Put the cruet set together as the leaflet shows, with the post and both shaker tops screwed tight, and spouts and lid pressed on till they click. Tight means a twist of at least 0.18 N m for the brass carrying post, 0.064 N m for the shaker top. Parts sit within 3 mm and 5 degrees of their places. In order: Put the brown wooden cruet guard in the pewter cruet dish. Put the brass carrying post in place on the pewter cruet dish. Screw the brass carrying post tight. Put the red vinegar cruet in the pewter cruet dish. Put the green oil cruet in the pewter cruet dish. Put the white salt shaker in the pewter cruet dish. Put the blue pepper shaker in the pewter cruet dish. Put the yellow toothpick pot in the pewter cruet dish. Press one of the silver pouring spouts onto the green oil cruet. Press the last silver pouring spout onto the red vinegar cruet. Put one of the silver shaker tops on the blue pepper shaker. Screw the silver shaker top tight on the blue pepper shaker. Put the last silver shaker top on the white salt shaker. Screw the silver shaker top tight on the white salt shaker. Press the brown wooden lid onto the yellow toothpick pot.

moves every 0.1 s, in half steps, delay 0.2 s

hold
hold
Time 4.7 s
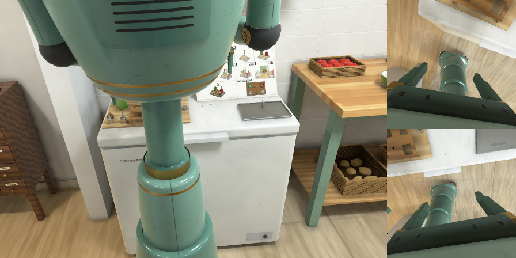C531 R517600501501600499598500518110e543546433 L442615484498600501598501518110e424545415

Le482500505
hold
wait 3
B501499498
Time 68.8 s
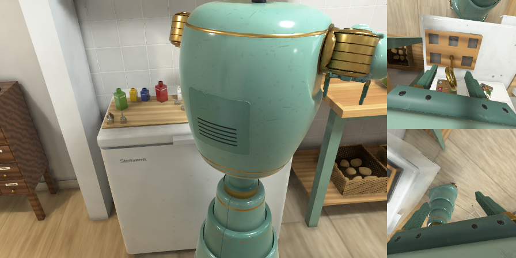C531 R632623485500600499582500443110e670571424 L579627558501600499402501482066e507580562

L499498498500390500500
L500498500500392500500e500482504
L498498501499390498500
L497498499499390498500
L499498498500390500500
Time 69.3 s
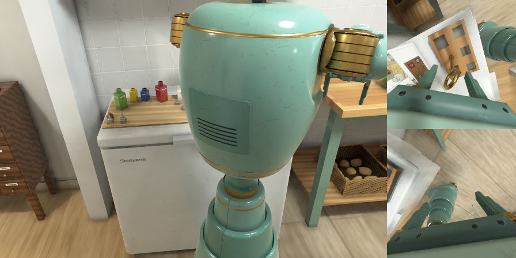C531 R632623485500600499582500443110e670570424 L579627559502600501466501406066e506574563

L500500500498390501500
L500500500498392501500
L500498500500392500500
L499498498500390500500
L499500498500398500500e501486502
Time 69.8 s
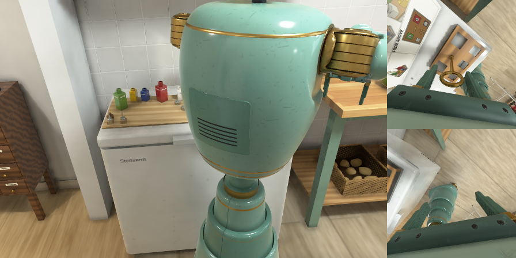C531 R632623485500600499582500443110e670570424 L578627559500600502556501417066e506568564

L500500500500412500500
L500498500500440500460
L500498500500474500460
L499500498500494500460
L499500498500500500474
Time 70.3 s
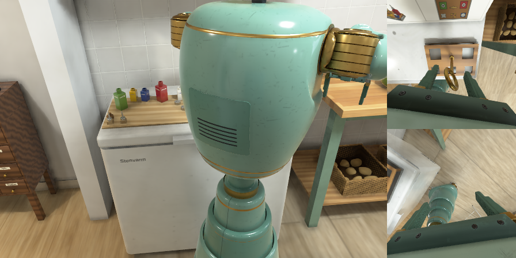C531 R632623486500600499582500443110e670571424 L578627559499600502599502488045e507563565

hold
hold
L500500500500518500500
L500500500500548500500
L500500500500576500500
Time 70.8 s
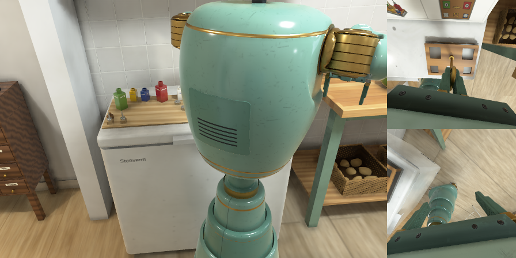C531 R632623485500600499582500443110e670571424 L578627559499600502600501490008e507563565

L500500500500594500500
L498500501500604500500
L498500501500610500500
L498500501500610500500
L498500501500610500500
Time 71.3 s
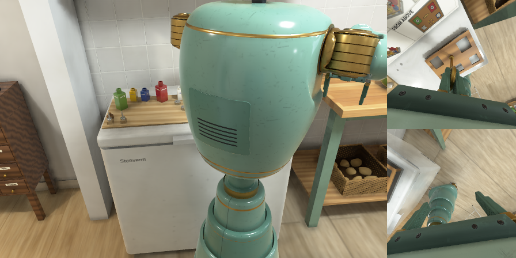C531 R632623485500600499582500443110e670571424 L578627559500600502568501426008e507567564

L498500501500610500500e497530495
L497500499500610500500
L498500501500610500500
L498500501500610500500
L498500501500610500500
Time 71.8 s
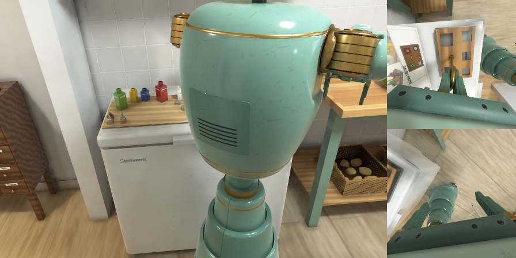C531 R632623485500600499582500443110e670571424 L579627559502600501470501405008e506574563

L498500501500610500500
L498498501500610500500e502528490
L498498501500610500500
L500498500500610500500
L500498500500610500500
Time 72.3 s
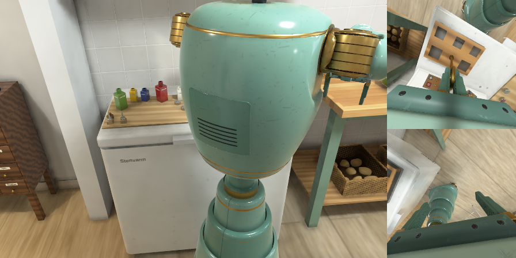C531 R632623485500600499582500443110e670570424 L579627558501600499402501478008e506580561

L500498500500610500500
L500500500500608500500e503528489
L500500500500608500500
L500500500500610500500
L500500500499610498500
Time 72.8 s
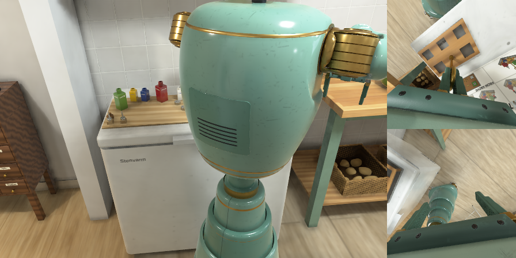C531 R632623485500600499582500443110e670571424 L578627558499600498432501574008e507587559

L500500500499610498500e507530483
L500500500499610498500
L500500500499610498500
L500500500500602500500e508528482
L500500500500586500500
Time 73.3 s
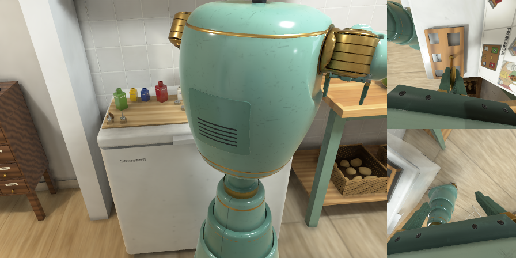C531 R632623485500600499582500443110e670570424 L578627558498600499530501595008e509594555

L500500500500560500500e509522484
L500500500500528500500
hold
hold
L500500500500500500540
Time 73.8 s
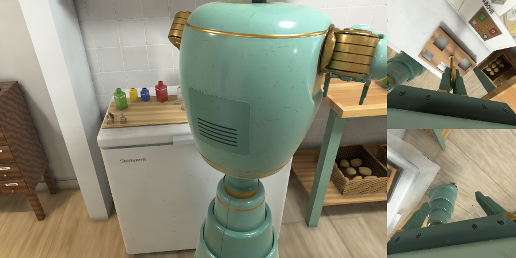C531 R632623485500600499582500443110e670570424 L578627558498600501583501556008e511599551

L500500500500500500540
L500500500500500500540
L499498498500500500520
hold
hold
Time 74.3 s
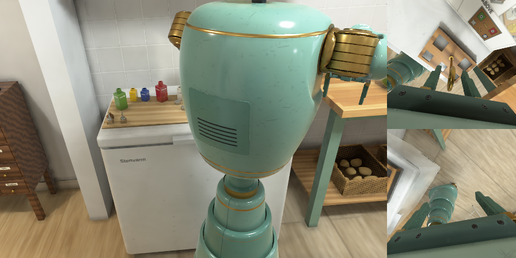C531 R632623486500600499582500443110e670571424 L578627559498600501583501556055e511599551

L500500500500494500500
L500500500500468500500
L499498498500438500500
L499498498500414500500e491482514
L498500501500398500500
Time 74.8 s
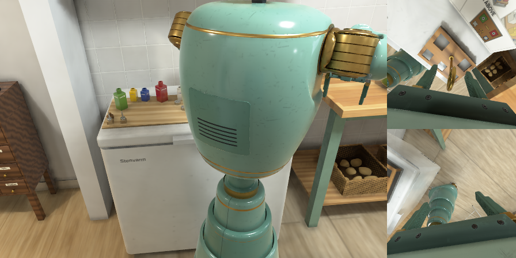C531 R632623485500600499582500443110e670571424 L578627558498600500576502565066e511598552

L500500500500392500500
L500498500500390500500
L499498498500390500500e490478512
L497498499500390500500
L499498498502390499500
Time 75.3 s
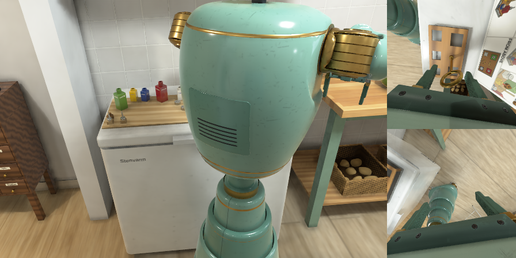C531 R632623485500600499582500443110e670571424 L578627558498600499493501600066e509591557

L500498500502390499500
L500498500500390500500e494480510
L499498498499390498500
L499498498500390500500
L499498498500390500500
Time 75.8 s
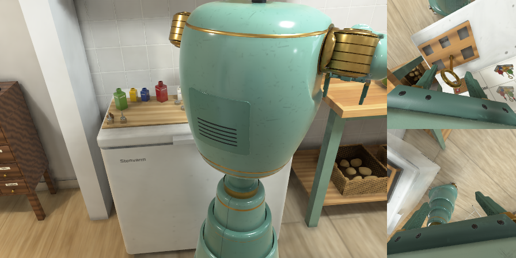C531 R632623485500600499582500443110e670571424 L579627558500600498410501544066e507585560

L499500498500390500500
L499500498500390500500e498482505
L500500500500390500500
L500498500499390498500
L500498500499390498500
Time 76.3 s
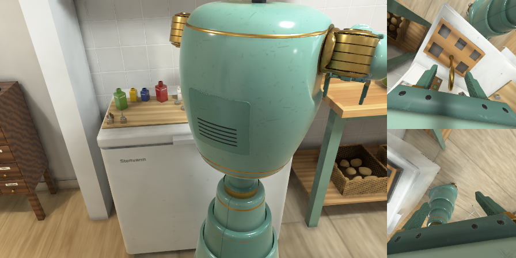C531 R632623485500600499582500443110e670570424 L579627558502600500423501436066e506577562

L499498498498392501500
L499498498498390501500
L500498500500390500500
L498500501500390500500e499484503
L498500501500390500500
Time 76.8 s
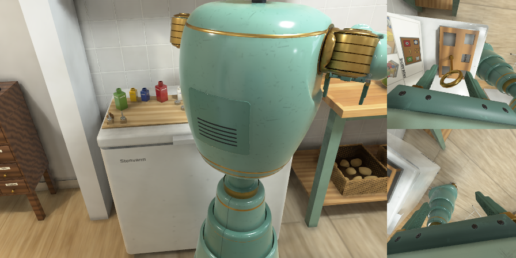C531 R632623485500600499582500443110e670570424 L579627559501600501507501400066e506572564

L500498500500390500500
L502498499500394500500
L502498499500406500500
L499498498500424500460
L497500499500458500460
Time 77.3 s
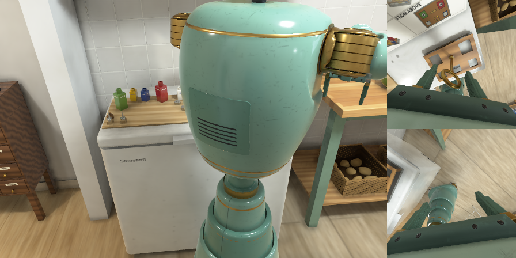C531 R632623485500600499582500443110e670570424 L578627559499600502590502456066e507566565

L498500501499486498460
L500498500499498498470
hold
hold
L499500498500506500500
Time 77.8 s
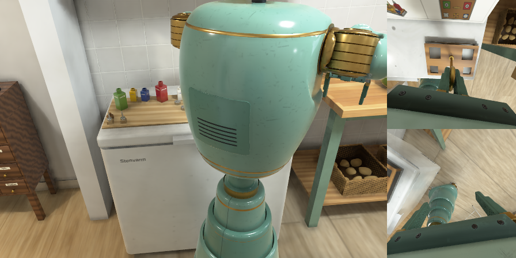C531 R632623486500600499582500443110e670570424 L578627559499600502600501491008e507563565

L499500498500532500500
L499500498500562500500
L499500498500588500500
L499500498500602500500e498528496
L499500498500608500500
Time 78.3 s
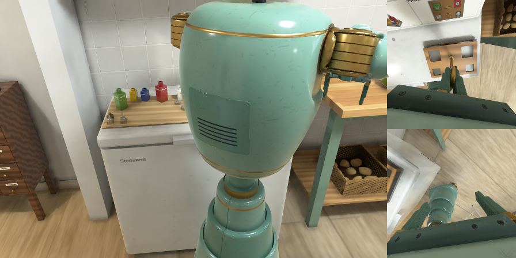C531 R632623486500600499582500443110e670570424 L578627559500600502591501458008e507566565

L499500498500610500500
L497500499500608500500
L497500499500608500500
L497500499500612500500
L498500501500610500500
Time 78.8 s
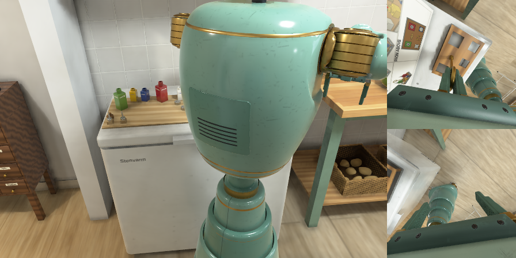C531 R632623485500600499582500443110e670570424 L579627559501600501511501401008e506572564

L498500501500608500500e499528494
L498500501500608500500
L499500503500610500500
L499500503500610500500
L499500503500610500500
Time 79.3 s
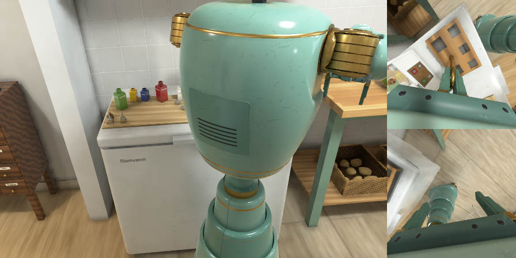C531 R632623485500600499582500443110e670571424 L579627558502600500426501432008e506578562

L499500503500610500500e502528490
L499502503500610500500
L499502503500610500500
L499502503500608500500
L501502502500608500500
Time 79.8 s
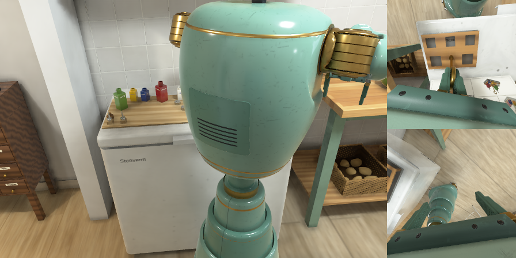C531 R632623485500600499582500443110e670570424 L579627558500600498408501540008e507585560

L501500502499610498500e506530486
L501500502499610498500
L500500500499610498500
L500500500499610498500e507530483
L500500500499610498500
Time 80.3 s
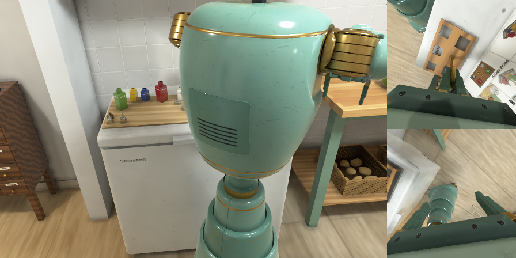C531 R632623485500600499582500443110e670571424 L578627558498600498478501598008e508590557

L500500500499608498500
L500500500499596498500
L502500499500576500500e512526480
L502500499500544500500
hold
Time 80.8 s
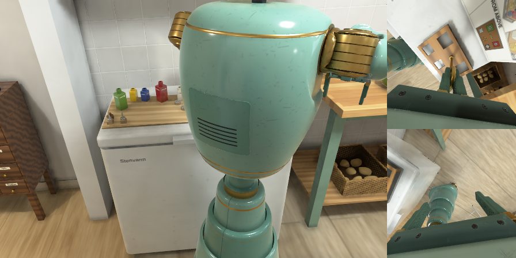C531 R632623485500600499582500443110e670570424 L578627558498600500575501566008e511598552

hold
hold
L500500500500500500540
L500500500500500500540
L500500500500500500540
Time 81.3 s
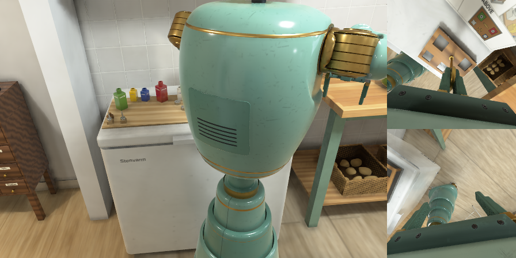C531 R632623485500600499582500443110e670570424 L578627559498600501583501556009e511599551

L499500498500498500518
hold
L500500500500500500500
L500498500500490500500
L499498498500470500500
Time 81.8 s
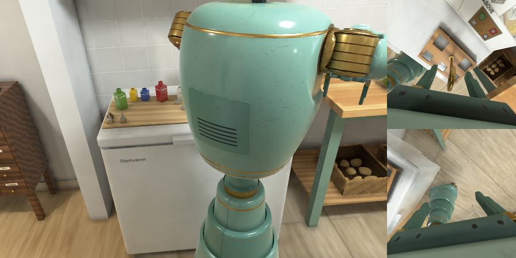C531 R632623485500600499582500443110e670570424 L578628559498600501582501557066e512599551

L499498498500444500500
L499498498500414500500e491484514
L498498501500396500500
L500498500500392500500
L500500500500390500500e491476514
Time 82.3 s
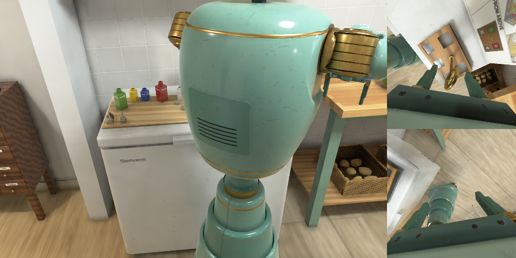C531 R632623485500600499582500443110e670571424 L578628558497600500553502585066e510597553

L500500500500390500500
L500498500500390500500
L500498500502390499500e492478511
L499500498502392499500
L499500498500392500500
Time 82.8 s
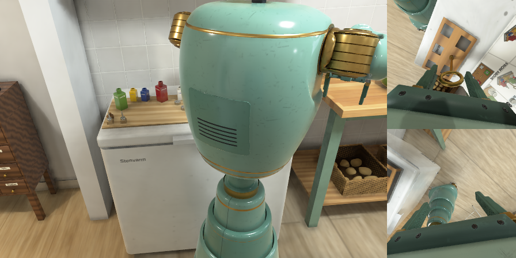C531 R632623485500600499582500443110e670570424 L578628558499600498453501588066e508589558

L497498499500404500500
L500498500500430500500
L500498500499460498460
L499500498500484500460
L499498498500496500460
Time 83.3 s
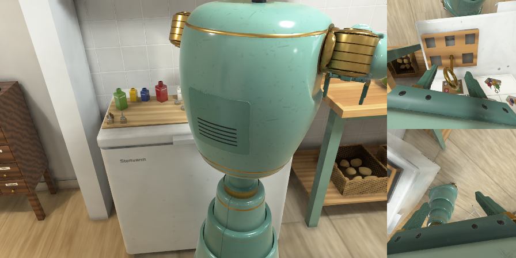C531 R632623485500600499582500443110e670570424 L579628558501600498401501514065e507583560

L500498500500500500474
hold
hold
L500498500500506500500
L500498500500516500500
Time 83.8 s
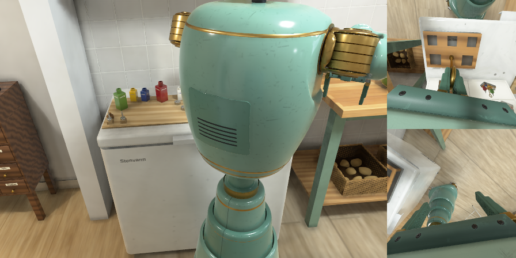C531 R632623485500600499582500443110e670570424 L579628558501600498400501510008e507583560

L500498500500534500500e503514496
L500498500500554500500
L500498500500574500500
L500498500500588500500
L501498502500594500500
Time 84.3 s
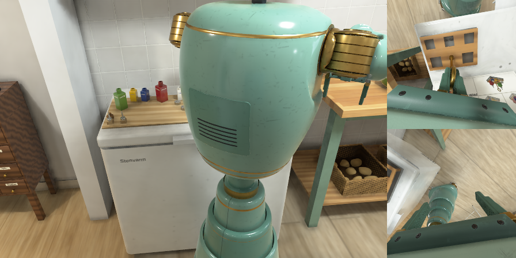C531 R632623485500600499582500443110e670571424 L579628558500600498406501534008e507585560

L501498502500596500500e504524486
L499498503500592500500
L500500500499582498500
L500500500499564498500
L500500500499544498500
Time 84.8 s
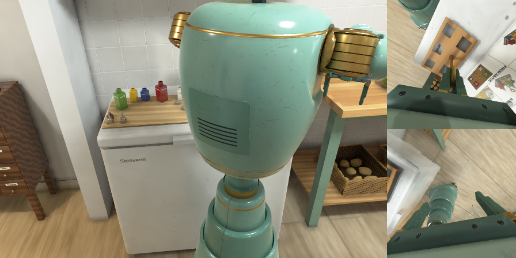C531 R632623485500600499582500443110e670570424 L578628558498600498465501593008e508590557

L498500501499526498500
hold
hold
L498500501500504500525
hold
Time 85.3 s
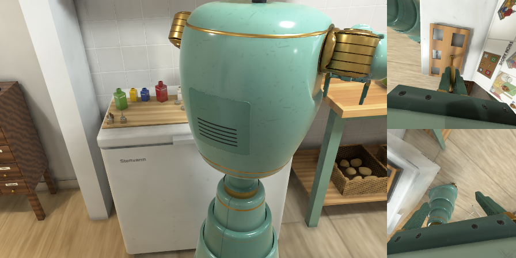C531 R632623485500600499582500443110e670570424 L578628558498600499498501600009e509592556

hold
hold
hold
hold
hold
hold
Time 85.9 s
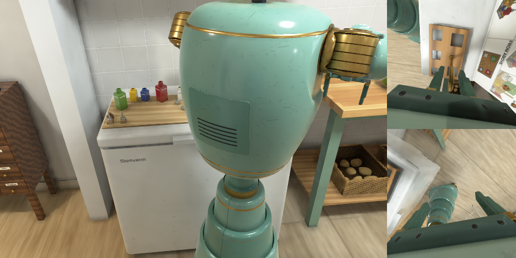C531 R632623485500600499582500443110e670570424 L578628558498600499500501600034e509593556

Le494474514
Le489452526
L500498500e489444526
Le492444523
Le492442520
Le494454514
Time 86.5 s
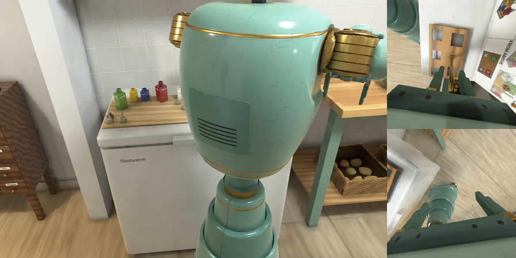C531 R632623486500600499582500443110e670571424 L578628558498600499500501600034e507584560

hold
hold
L498496501
L498486501
L498468501500498500500
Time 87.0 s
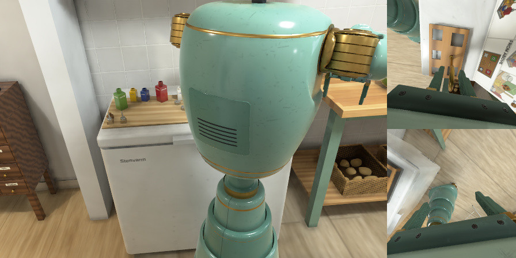C531 R632623485500600499582500443110e670571424 L578627558498600499500501600034e506575563

L489440501500494500500
L475418504500488500526
L444426514499472503500
L414450521498454505500
L385474527498438505500
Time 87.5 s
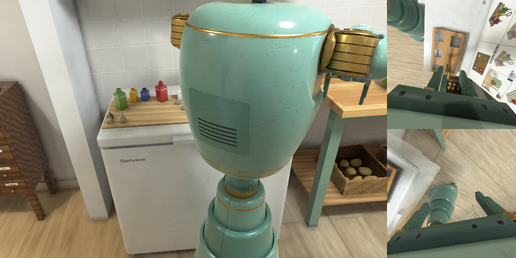C531 R632623485500600499582500443110e670571424 L572612560498600499488501599060e500564566

L368492529498430505500
L361498529497426506500
L364498529494424506500
L365508531494424506500
L368522532494426506500
